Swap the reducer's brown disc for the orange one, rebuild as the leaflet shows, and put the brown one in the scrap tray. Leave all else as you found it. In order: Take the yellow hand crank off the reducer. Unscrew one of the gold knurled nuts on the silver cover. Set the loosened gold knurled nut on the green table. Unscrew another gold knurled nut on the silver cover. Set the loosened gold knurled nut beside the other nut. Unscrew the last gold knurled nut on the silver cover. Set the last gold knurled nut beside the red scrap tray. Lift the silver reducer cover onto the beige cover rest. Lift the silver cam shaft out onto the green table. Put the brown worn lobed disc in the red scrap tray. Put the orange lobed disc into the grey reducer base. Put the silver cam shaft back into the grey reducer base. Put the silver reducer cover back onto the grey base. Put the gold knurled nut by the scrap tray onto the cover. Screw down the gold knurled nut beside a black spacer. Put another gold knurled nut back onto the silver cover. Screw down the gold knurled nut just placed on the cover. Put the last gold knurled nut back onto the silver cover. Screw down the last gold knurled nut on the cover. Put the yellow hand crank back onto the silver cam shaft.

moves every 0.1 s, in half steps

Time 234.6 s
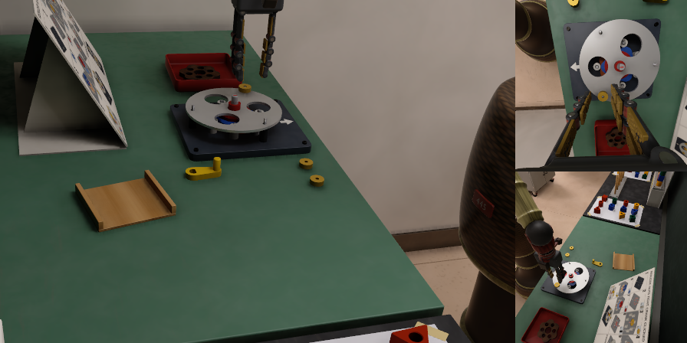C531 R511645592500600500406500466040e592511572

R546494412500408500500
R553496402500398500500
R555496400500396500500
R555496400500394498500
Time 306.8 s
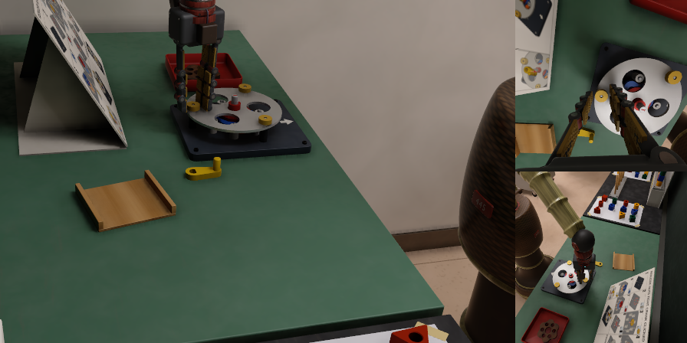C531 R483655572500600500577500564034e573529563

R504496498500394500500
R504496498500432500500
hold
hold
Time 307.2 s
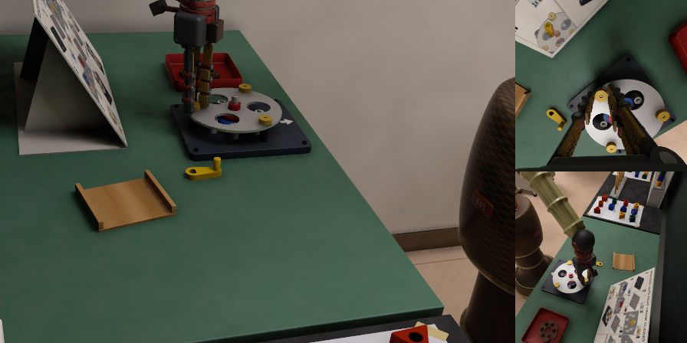C531 R483655572500600500536500593027e573529563

R502496500500500500500
hold
hold
R502496500500546502500
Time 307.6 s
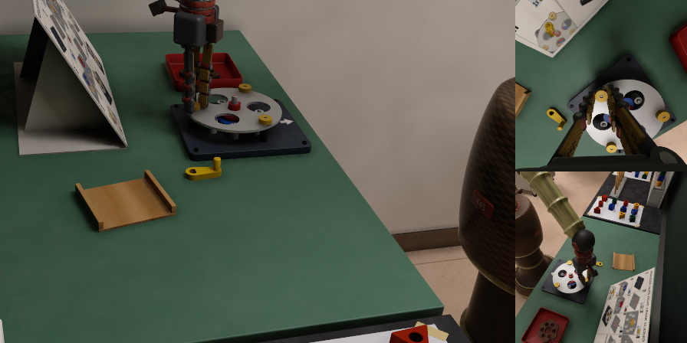C531 R483655572501600500536500593023e573530563

R502496500500594502500
R502496500500614500490
R504496500500616500500
R504496500500616500500
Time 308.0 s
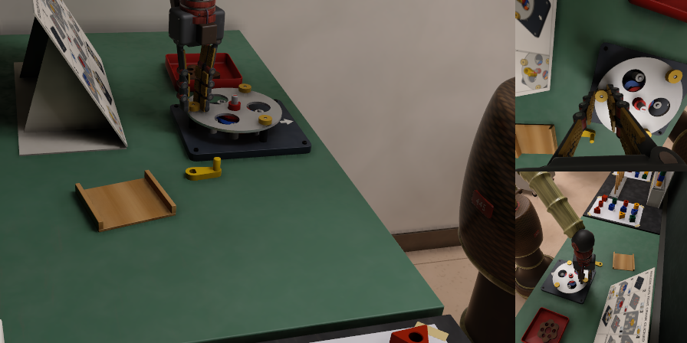C531 R483655572500600500589500545023e573529564

R504496500500616500500
R504496498500616500500
R504496498500616500500
R504496498500614500500
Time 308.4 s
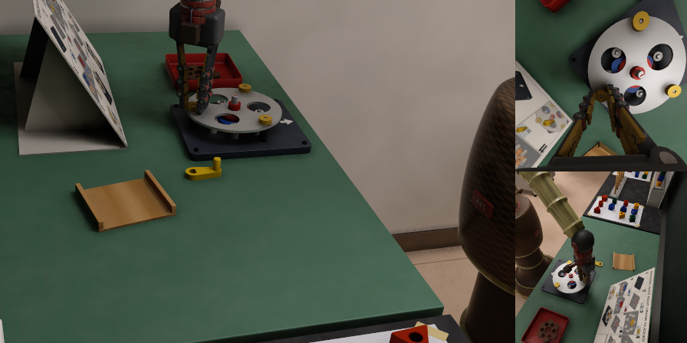C531 R483655572500600500593500464023e573529564

R504496498500614500500
R502494498500616500500
R502494498500616500500
R502494498500616500500
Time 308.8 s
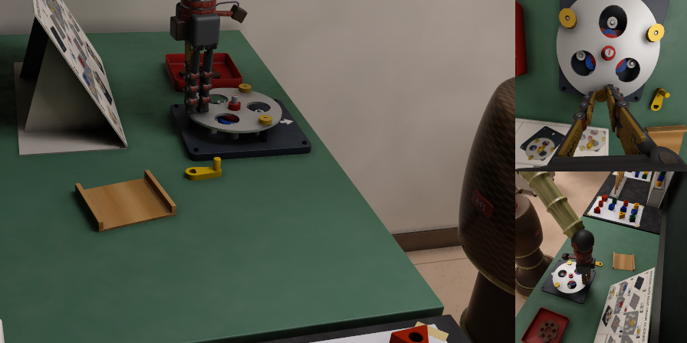C531 R483655572500600500546500411023e573529564

R502494498500616500500
R502494498500616500500
R502494498500612500500
R502494498500600500500
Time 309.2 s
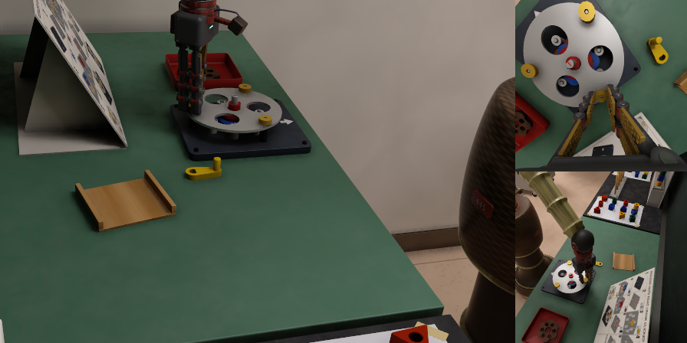C531 R484655572500600500457500410023e573529563

R500494498500586500500
R502494498500574500500
R500494498500564502500
R500494500500552502500
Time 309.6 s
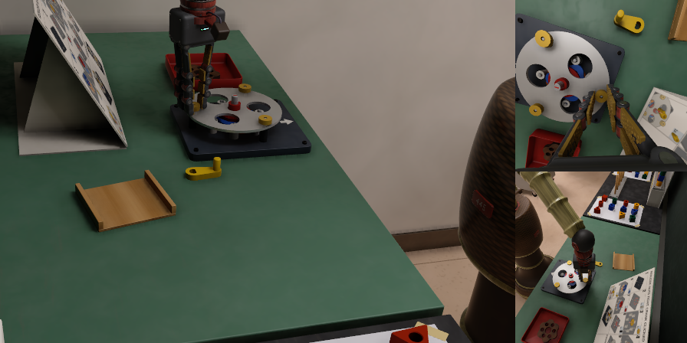C531 R484655572501600500416501445023e573529563

R500496500500544502500
R500496502500534502500
R502496500502524502500
R502496500502514500500
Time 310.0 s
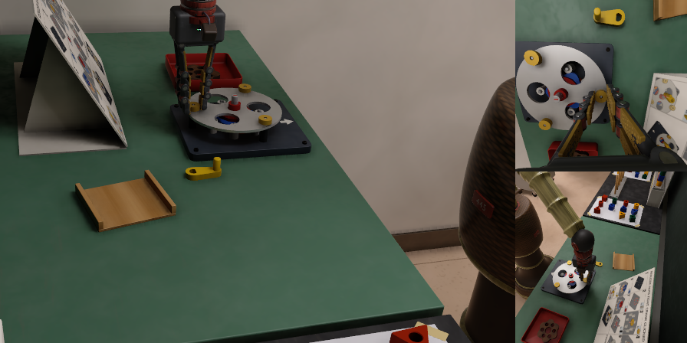C531 R484655571500600500406500466023e573529563

hold
hold
R502496498500500500500
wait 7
R502496498500500500517
hold
R502496500500502500500
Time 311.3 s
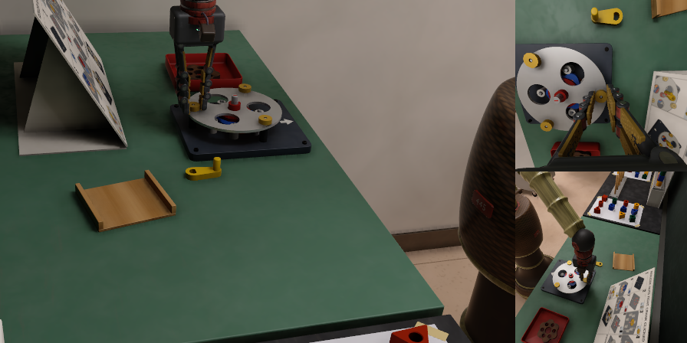C531 R484655571500600500405500468023e573529563

R502494502
hold
R502496500
hold
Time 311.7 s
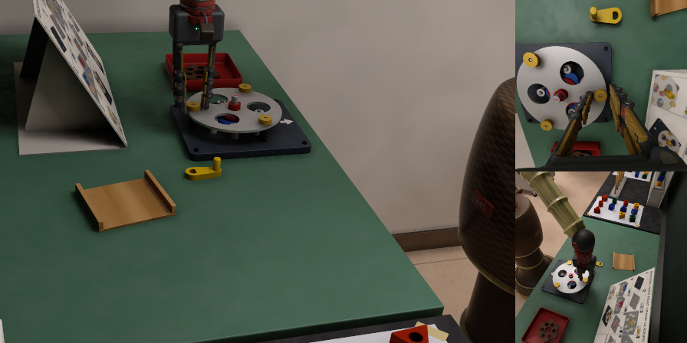C531 R483655572500600500405500469039e573529563

hold
hold
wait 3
R502484500
R502472498
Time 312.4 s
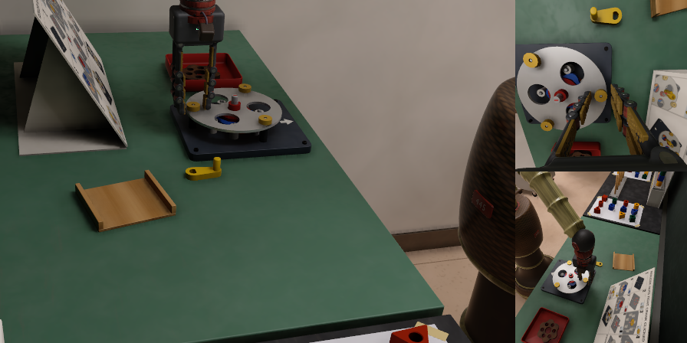C531 R483654572501600500405501469040e573529563

R503456490500492502500
R506454480500480502500
R507464460500458500500
R509482441500434498500
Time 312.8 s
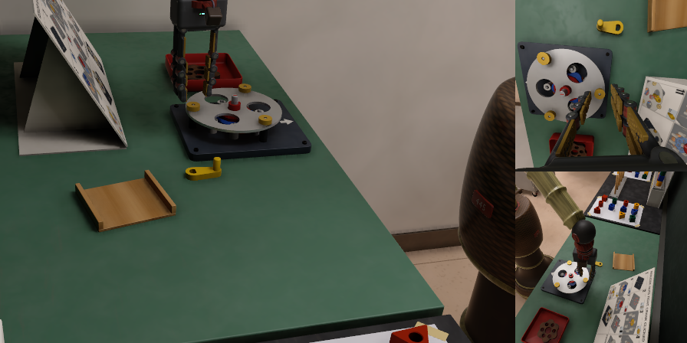C531 R484647569499600500408499460040e576524561

R509494418500412498500
R508496406500396500500
R510496401500388500500
R512496403500388500500
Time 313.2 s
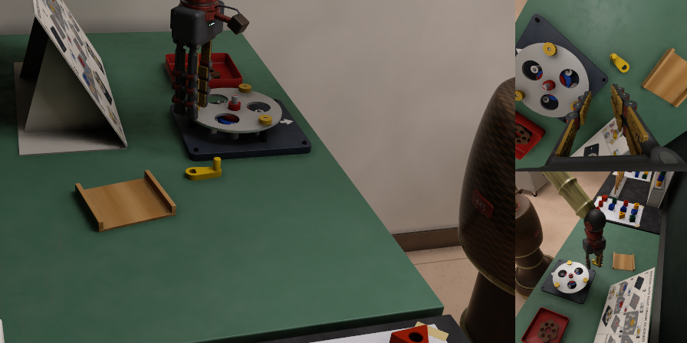C531 R485646550500600500462500408040e577523552

R511500415500402500500
R510508429500418500500
R506526450498442500500
R505542470498464500500
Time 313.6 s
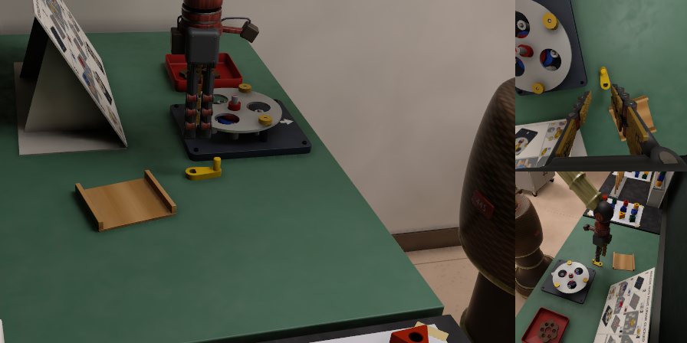C531 R487649534500600501521501402040e577524545

R503542488498484500500
R502530496
R502512500
R504500500500500500500
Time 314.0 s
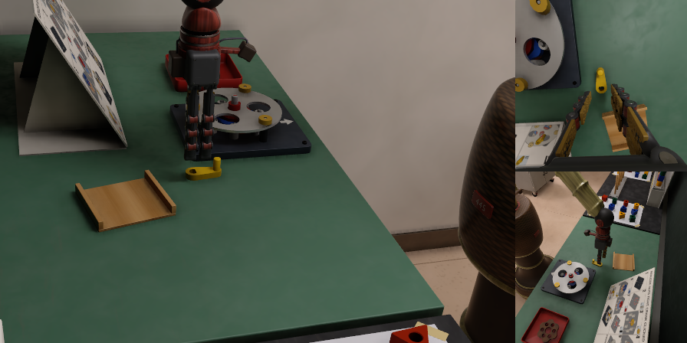C531 R487656532500600500528500404040e574528544

hold
hold
hold
hold
R502498502
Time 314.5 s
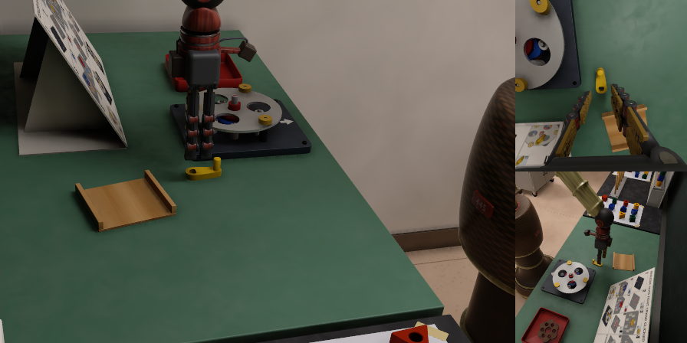C531 R487656532500600500528500404040e574528544

hold
R502496502
hold
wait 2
R502504500
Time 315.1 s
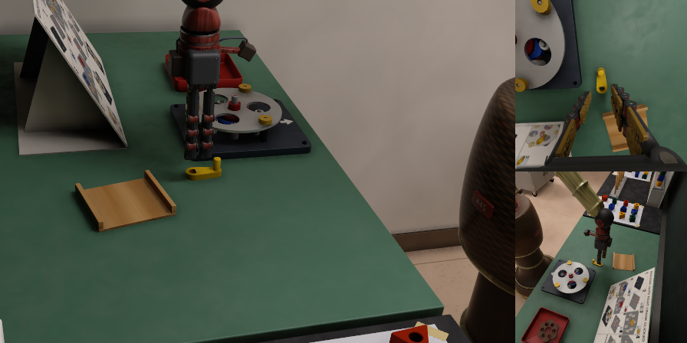C531 R487656533500600500528500404040e574528544

R504514498
R504532498500498500500
R502542498
R502542498500498502500
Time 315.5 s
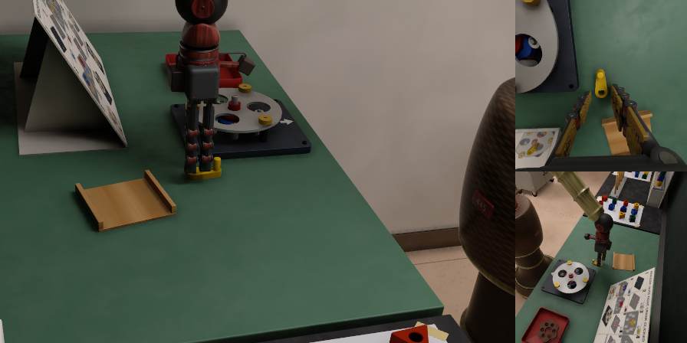C531 R487664532501600500529500404040e572531543

R502532498
R504520500
R504512500
R502504500
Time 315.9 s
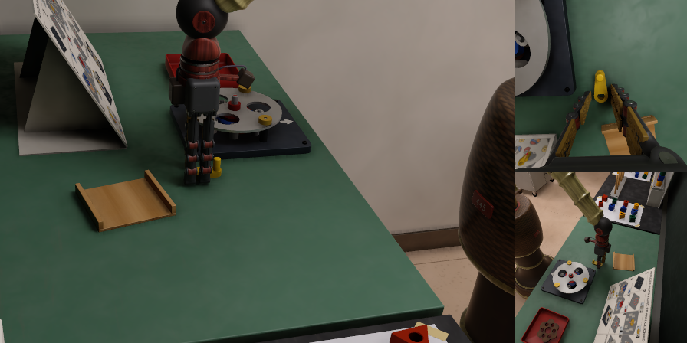C531 R487668532500600500529500404040e571534543

R502500500
hold
R502496500500500500478
hold
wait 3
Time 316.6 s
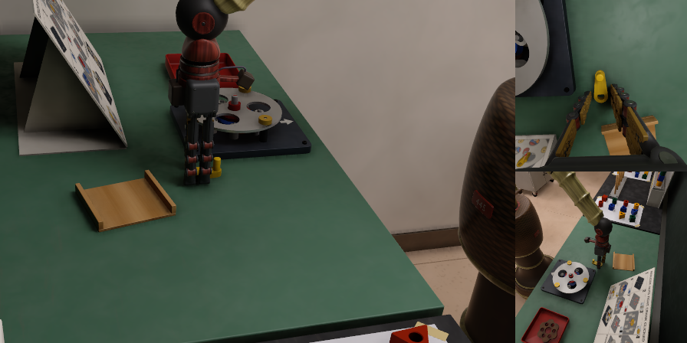C531 R487669532500600500529500404038e571535543

hold
hold
hold
hold
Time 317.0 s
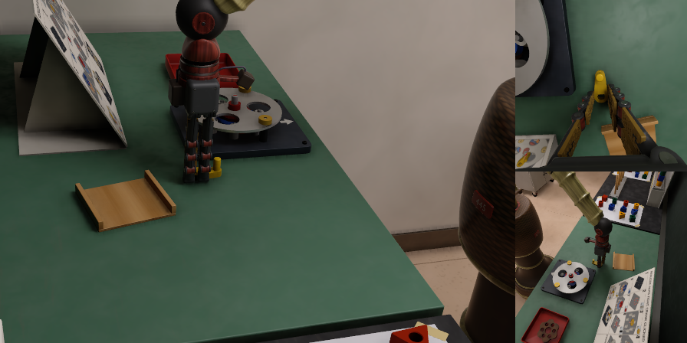C531 R487669532500600500529500404026e571535543

hold
hold
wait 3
R502486500
R502470500
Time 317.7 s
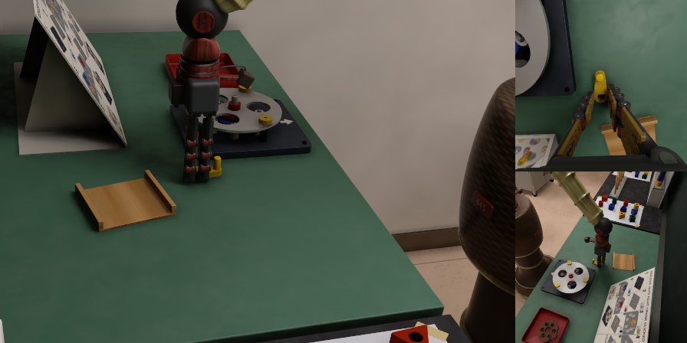C531 R487668532500600500529500404026e571534543

R502442500
R504422502
R502406502
R505408506
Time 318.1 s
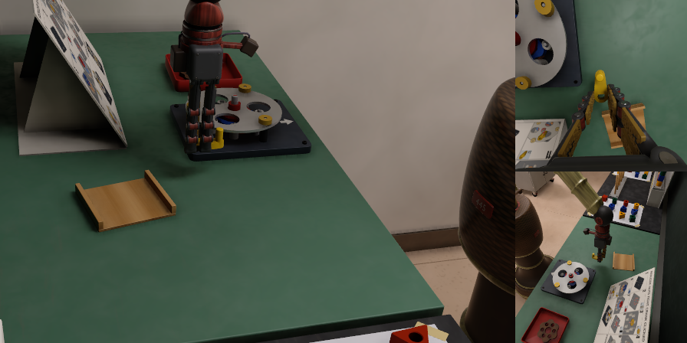C531 R487651533499600500530500404026e576526544

R510428523
R516454546
R528478573
R536490593
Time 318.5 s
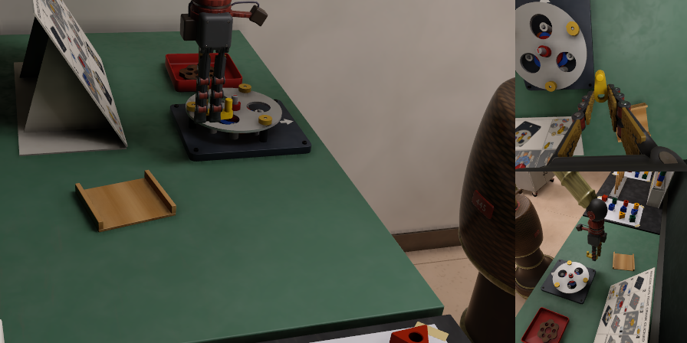C531 R490643541500600500530500404026e581519548

R541496606
R541496610
R539496608502502498500
R538498600
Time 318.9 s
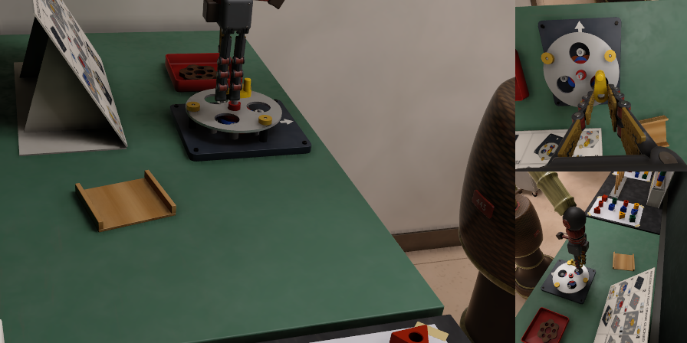C531 R499643566500600499529499404026e586514559

R533502581
R525506560
R515514533
R509520513
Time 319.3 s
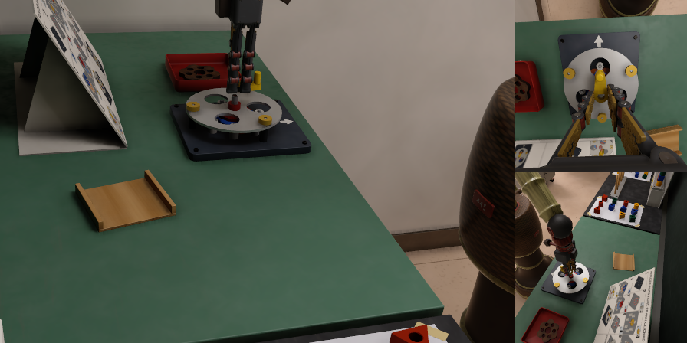C531 R503646578500600500529500404026e587514565

R504514500
hold
hold
hold
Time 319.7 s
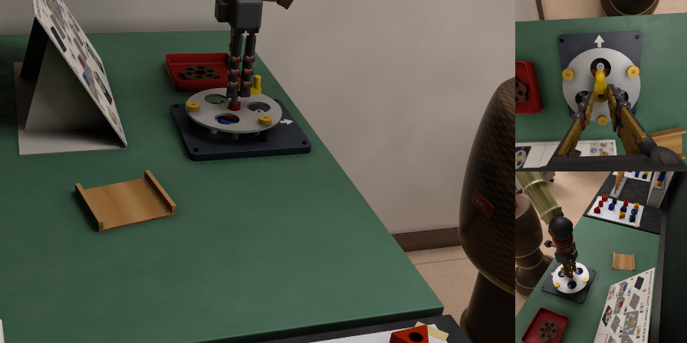C531 R503647578500600500529500404026e587515566

hold
hold
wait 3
R502498498
R502500496500502502500
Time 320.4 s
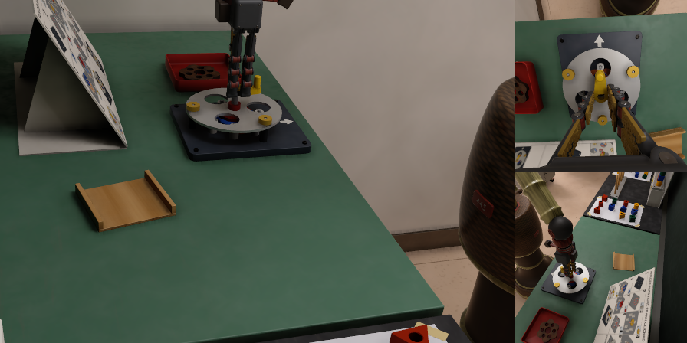C531 R503647578500600500529500404026e587515566

R502504496
R502506498
R504508498
R502508500
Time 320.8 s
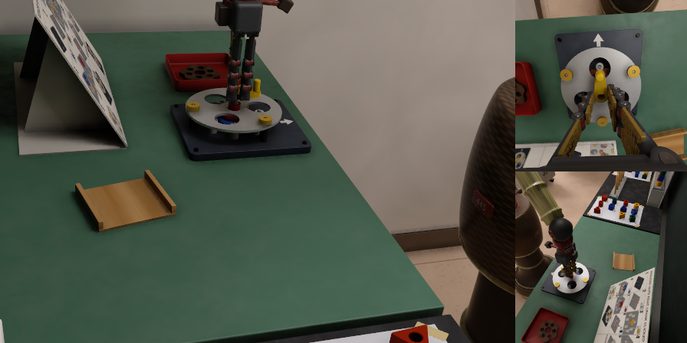C531 R503649577500600500528500404026e586515566

R502506498
R502506498
R504506498500500500500
R504506498
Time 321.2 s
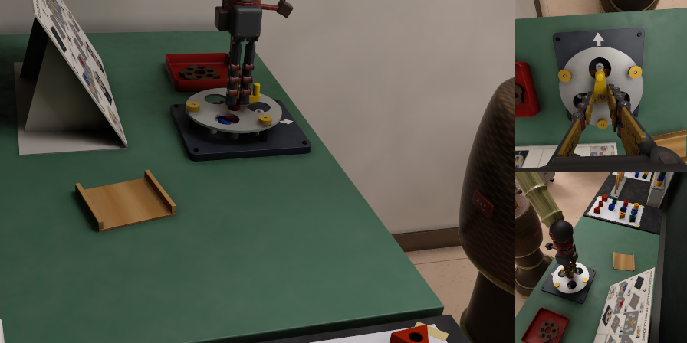C531 R503651578500600500528500404026e585516566

R502504498
R502504498
hold
hold
R502500498
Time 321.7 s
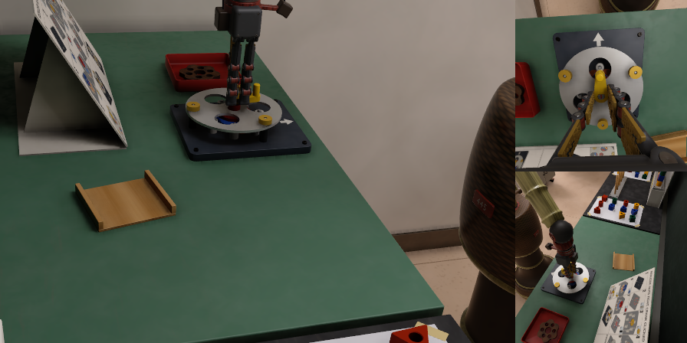C531 R503651578500600500528500404026e585517566

R502496498500500500529
hold
hold
hold
